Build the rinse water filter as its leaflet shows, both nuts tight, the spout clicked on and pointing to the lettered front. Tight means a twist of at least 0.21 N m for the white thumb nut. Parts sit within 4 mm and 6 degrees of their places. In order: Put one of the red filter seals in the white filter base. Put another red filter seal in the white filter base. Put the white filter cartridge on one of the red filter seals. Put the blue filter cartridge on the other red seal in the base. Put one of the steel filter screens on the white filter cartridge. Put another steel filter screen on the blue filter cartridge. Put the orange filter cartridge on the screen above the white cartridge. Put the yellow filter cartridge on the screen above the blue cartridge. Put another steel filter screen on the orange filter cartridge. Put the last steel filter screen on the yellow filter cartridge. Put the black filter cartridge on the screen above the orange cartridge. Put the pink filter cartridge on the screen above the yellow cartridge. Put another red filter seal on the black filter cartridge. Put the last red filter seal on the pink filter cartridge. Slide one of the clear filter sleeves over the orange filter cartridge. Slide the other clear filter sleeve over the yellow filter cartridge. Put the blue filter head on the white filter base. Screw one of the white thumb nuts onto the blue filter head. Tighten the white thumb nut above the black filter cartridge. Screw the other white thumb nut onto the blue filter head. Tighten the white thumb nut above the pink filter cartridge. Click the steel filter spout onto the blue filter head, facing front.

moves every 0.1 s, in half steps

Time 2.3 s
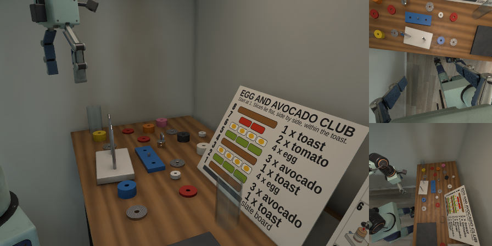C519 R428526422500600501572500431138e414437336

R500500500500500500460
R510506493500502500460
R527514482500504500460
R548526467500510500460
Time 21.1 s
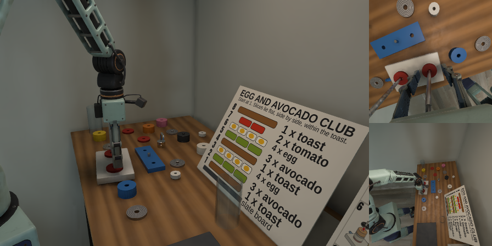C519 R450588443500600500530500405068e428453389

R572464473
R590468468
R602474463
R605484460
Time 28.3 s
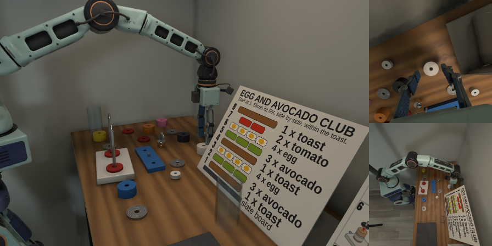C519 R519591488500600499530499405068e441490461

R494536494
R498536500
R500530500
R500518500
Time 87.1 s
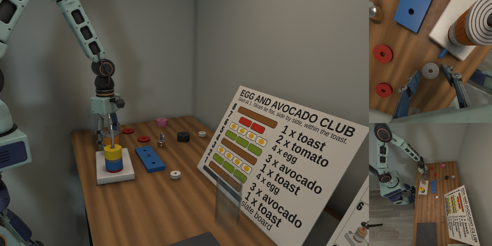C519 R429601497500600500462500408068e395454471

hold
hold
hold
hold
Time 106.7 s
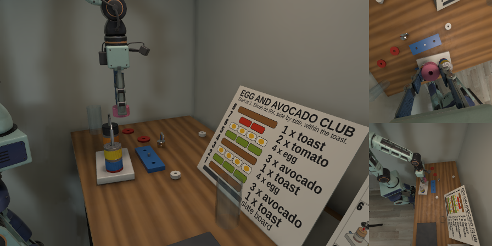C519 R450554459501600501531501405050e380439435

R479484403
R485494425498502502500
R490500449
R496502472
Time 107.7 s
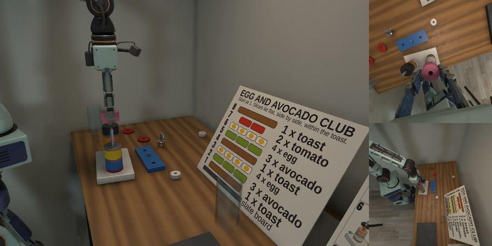C519 R447553444500600500530500405050e374437427

R502512498
R502516498
R500518500
R500520500
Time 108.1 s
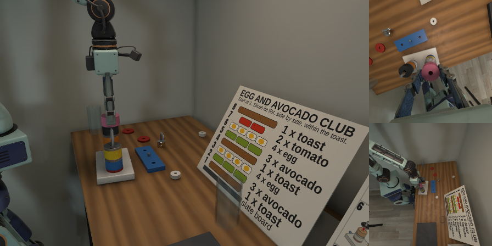C519 R447556444500600500530500405050e376438429

R500524500
R500532500
R500538500
R500544500
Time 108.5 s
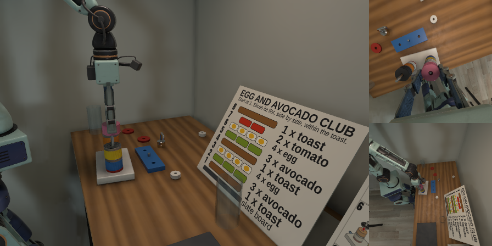C519 R447564444500600500530500405050e380438432

R498546500
R498538500
R500524500
R500512500
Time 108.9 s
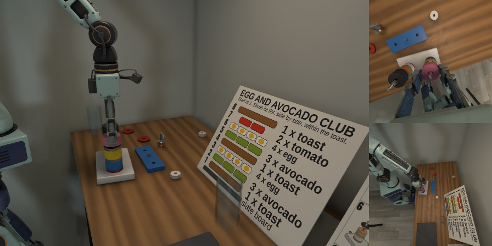C519 R447572444500600500530500405050e385440435

hold
hold
hold
R500500500500500500518
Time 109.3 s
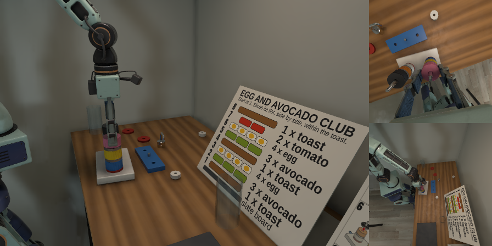C519 R447572444500600500530500405050e386440436

hold
hold
hold
hold
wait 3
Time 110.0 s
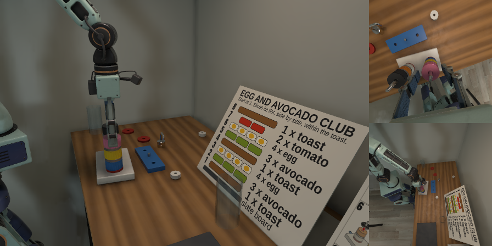C519 R447572444500600500530500405068e386440436

R509480507
R519462519500502500500
R543466543500504500500
R565480570500506500500
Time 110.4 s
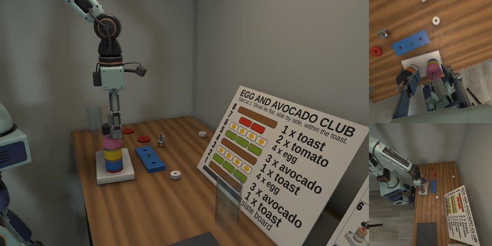C519 R450567447500600500529500404068e386440436

R573504591498508502500
R568522603500510500500
R552532611500514498500
R536536618500514498500
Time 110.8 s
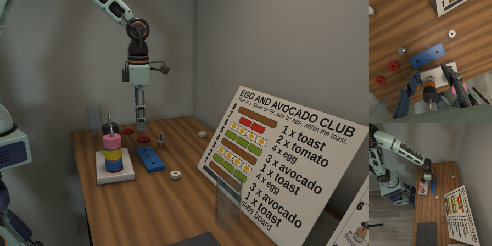C519 R466570471499600499520499402068e399447451

R517536621502514498500
R501536622502514498500
R483536622502512498500
R470542616502510498500
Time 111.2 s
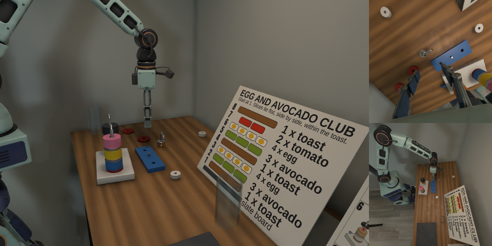C519 R466578497499600499510499401068e404455466

R465556595502508498500
R469568570
R479564546502502500500
R488546523502502500500
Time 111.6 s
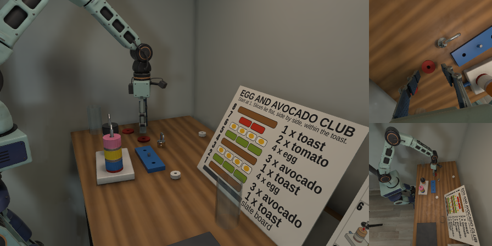C519 R460591514500600499506499400068e405463477

R493526509
hold
hold
hold
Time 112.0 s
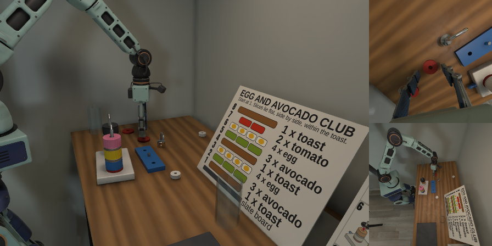C519 R459595515500600500506500400068e406465479

R500516500
R500532502
R502534500
R502524498
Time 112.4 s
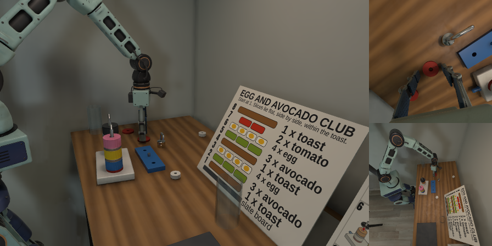C519 R459600515499600500506500400068e407468480

R500512500
R500504500
hold
hold
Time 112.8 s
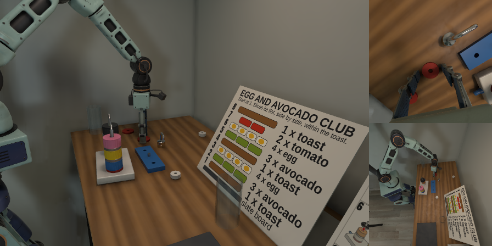C519 R459601515500600500506500400068e408468481

R500500500500500500470
hold
hold
hold
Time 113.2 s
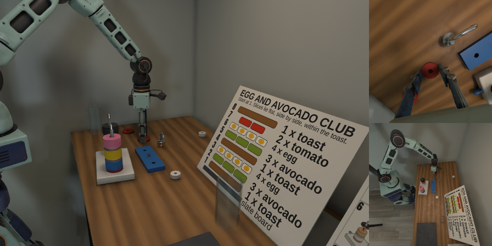C519 R459601515500600500506500400051e408468481

hold
hold
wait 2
R495480492
R493458482500498500500
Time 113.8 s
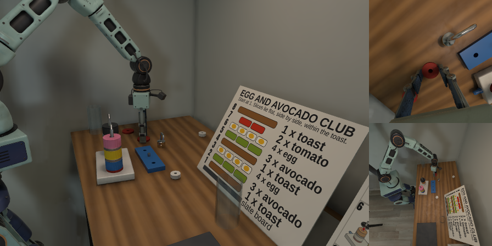C519 R459600515500600500506500400050e407467480

R485436465500496500500
R478424447500494500500
R471416436500490500500
R469410428498488502500
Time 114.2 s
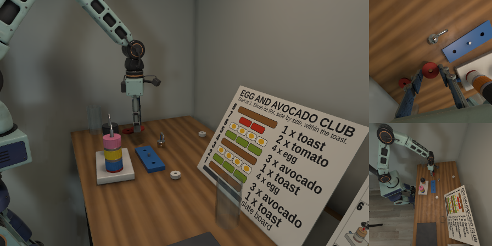C519 R454584504501600501511501401050e399454468

R469410426498488502500
R469410424498486502500
R467410424498486502500
R467416424498486502500
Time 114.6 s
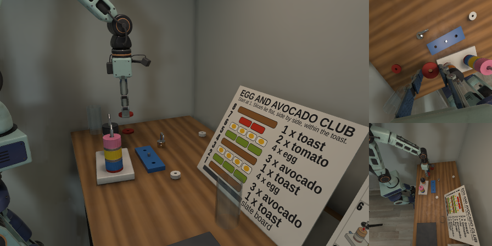C519 R448566490501600501520501402050e386442449

R466438420498486502500
R466464420498488502500
R473488436498492500500
R481500455498494500500
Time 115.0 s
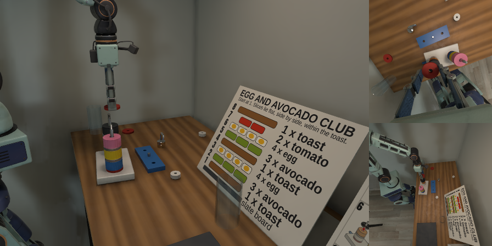C519 R441555471501600501529501404050e376438433

R490504479
hold
hold
R500500500
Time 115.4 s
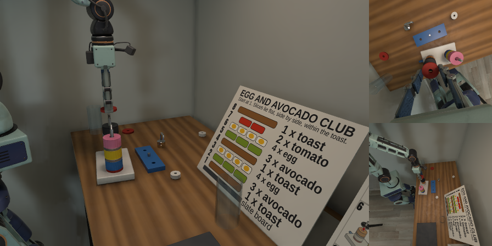C519 R439555468500600500531500405050e375438431

hold
R500506500
R500514502
R500518502
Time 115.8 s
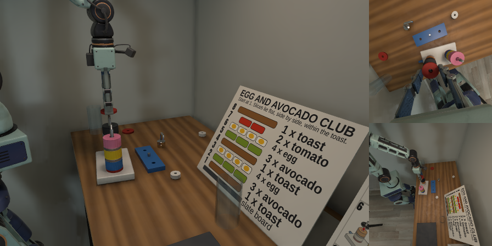C519 R439557469500600500531500405050e375438432

R500518502
R500520500
R500526500
R500530500
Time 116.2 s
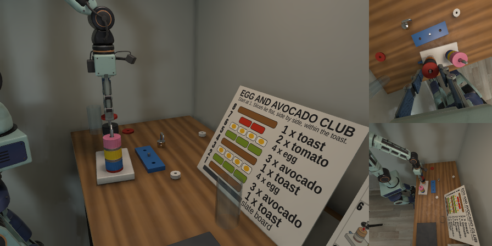C519 R439562469500600500531500405050e378438435

R500530502
R498526500
R500518500
R500510500500500500500
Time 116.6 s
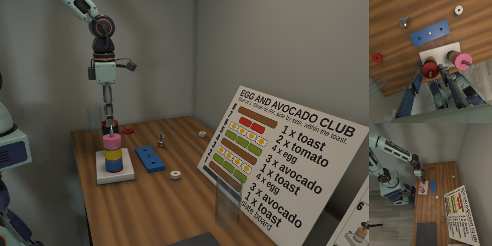C519 R439567469500600500531500405050e380439438

hold
hold
hold
R500500500500500500518
hold
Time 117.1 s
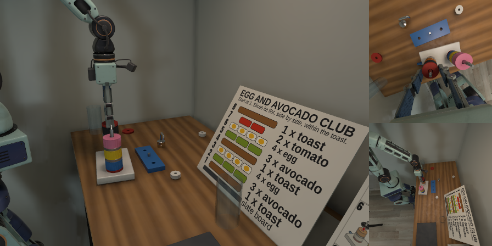C519 R439568469500600500531500405054e381439438

hold
hold
hold
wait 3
R511488513
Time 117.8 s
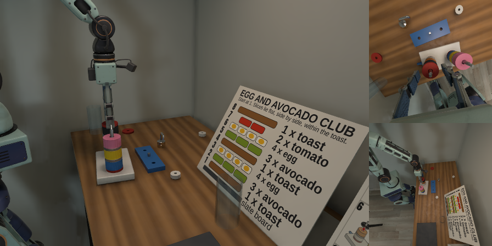C519 R439568469500600500531500405068e381439439

R522476529
R538478553
R549492573
R553516590
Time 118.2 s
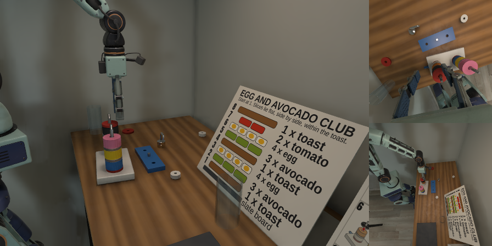C519 R447564479500600500531500405068e385441445

R545536601
R531548604
R516554605
R499558604
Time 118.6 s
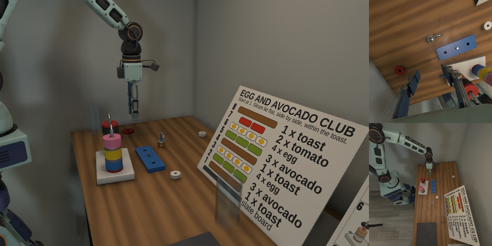C519 R454574502499600499531500405068e396450463

R485558605502502498500
R471556602
R461552597502500498500
R452550586
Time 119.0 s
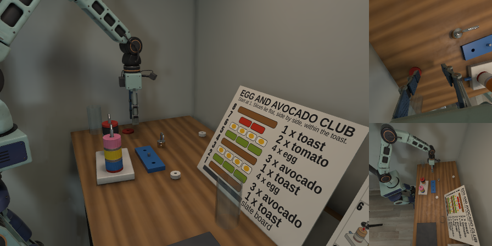C519 R448586524499600499530499405068e398460478

R451546574
R462536553
R474526534
R487512515
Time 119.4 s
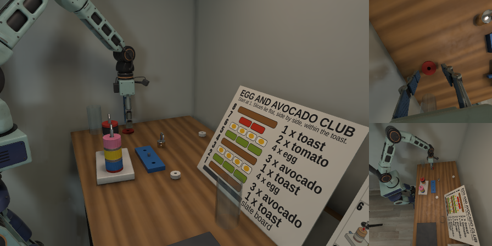C519 R439594537500600500530500405068e396466486

hold
R500500500500500500500
hold
hold
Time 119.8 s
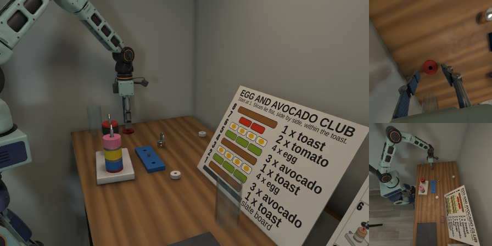C519 R439595537500600500530500405068e396467487

R500516500
R500532500
R500534502
R500526500
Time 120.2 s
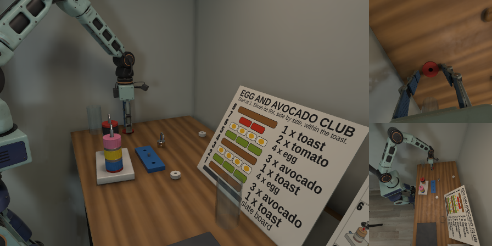C519 R439600538500600500530500405068e397470489

R500514500
hold
hold
R500498500500500500470
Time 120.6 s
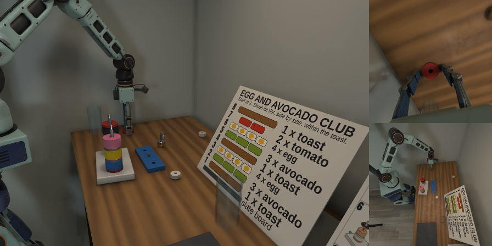C519 R438602538500600500530500405068e397470489

hold
R500500500
hold
hold
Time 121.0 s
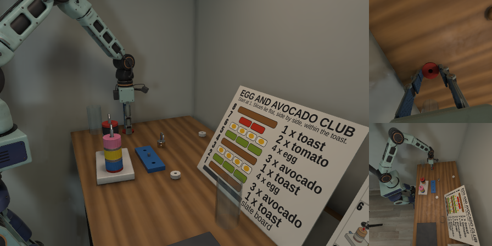C519 R438602538500600500530500405050e397470489

hold
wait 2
R503482490
R507464479
R515446461
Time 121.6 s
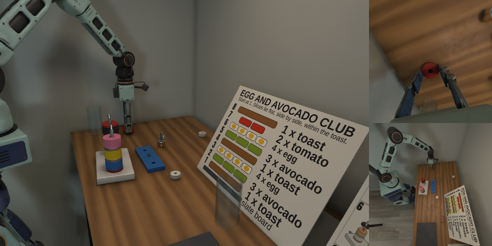C519 R439598535500600500530500405050e397467487

R522436440500500500500
R525430424
R526428412
R525434404
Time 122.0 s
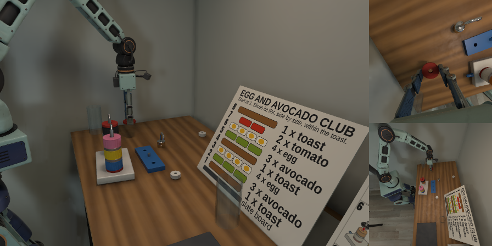C519 R445583520501600501530500405050e395456473

R525442400
R521448398
R517448395
R511448395
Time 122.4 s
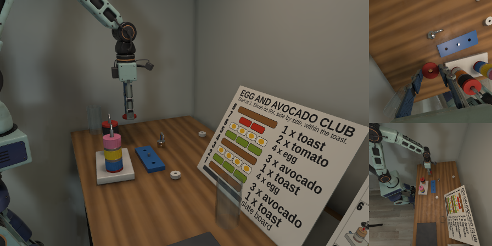C519 R450570497501600501530500405050e392446457

R508448393
R504452391
R500456392
R494462392
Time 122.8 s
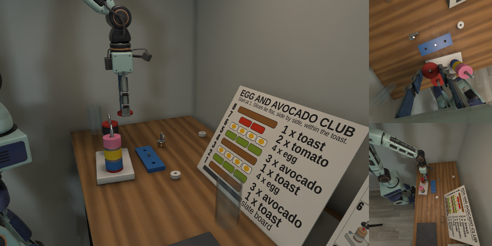C519 R451559473501600500530500405050e384440441

R490468390
R487482399500500502500
R487494409
R489502431498500500500
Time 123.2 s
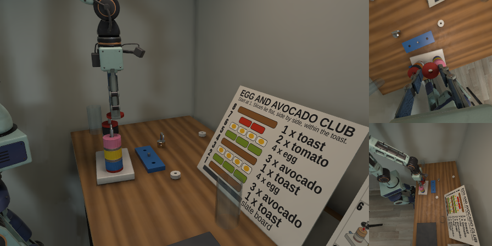C519 R449555452500600501530501405050e376438430

R491504455
R494504478
R500500494
R502500500
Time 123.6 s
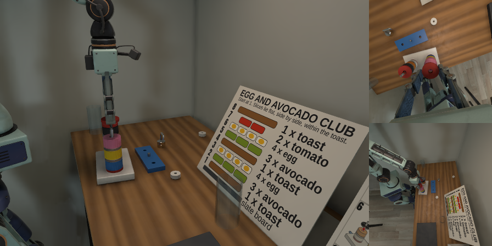C519 R447555444500600500530500405050e375437428

hold
hold
hold
R500502500
R502508498
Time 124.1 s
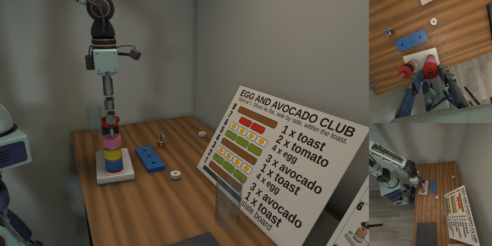C519 R447556444500600500530500405050e375437428

R502514498
R500518498
R498520498
R500524500
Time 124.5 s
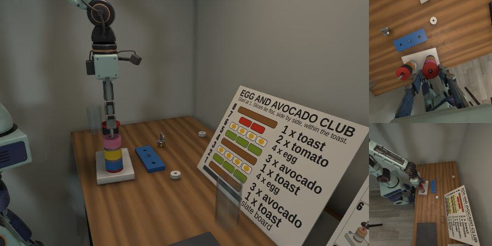C519 R447559443500600500530500405050e377438430

R500528500
R500530500
R500528500
R500524500
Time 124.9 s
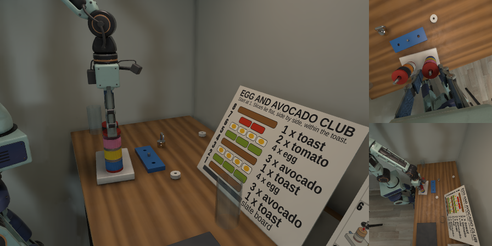C519 R447566443500600500530500405050e381439433

R500516500
hold
hold
hold
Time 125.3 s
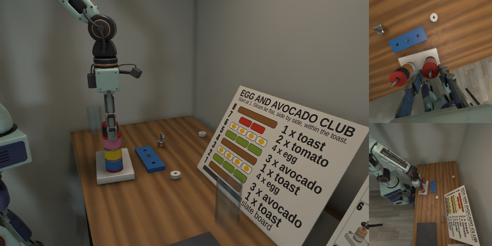C519 R447568443500600500530500405050e382439434

R500500500500500500518
hold
hold
hold
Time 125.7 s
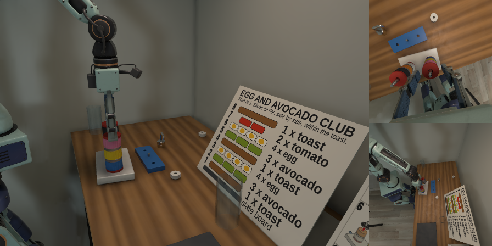C519 R447568443500600500530500405068e382439434

hold
hold
R514488497500500500516
R533478490
R561482480
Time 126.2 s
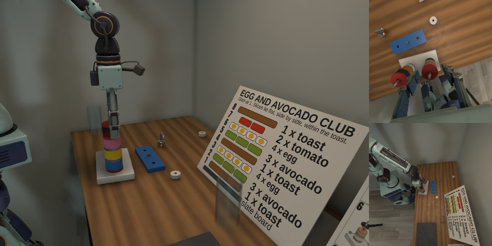C519 R451565442500600500530500405076e383439434

R584490470
R600498463
R609502454
R609504448
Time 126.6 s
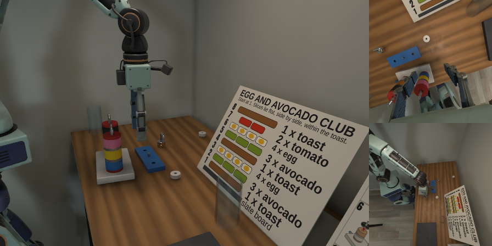C519 R472564434499600500530500405084e400444440

R604502444
R602502441
R600504435
R599504429
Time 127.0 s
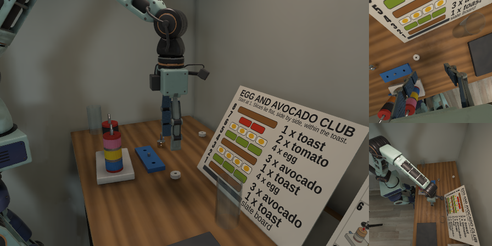C519 R494565421499600500530500405084e419455439

R595502425
R591502423
R589502420
R579506422
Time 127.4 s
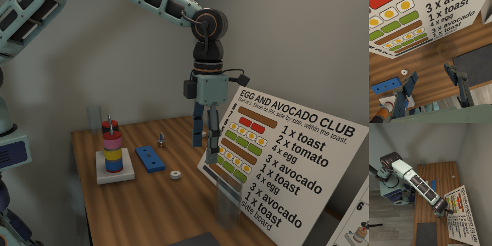C519 R515566405499600500530501405084e435469430

R565506429
R548508446
R532510464
R517506483
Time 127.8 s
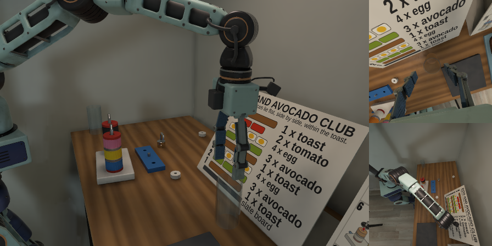C519 R526568392499600500530501405084e444482421

hold
hold
hold
hold
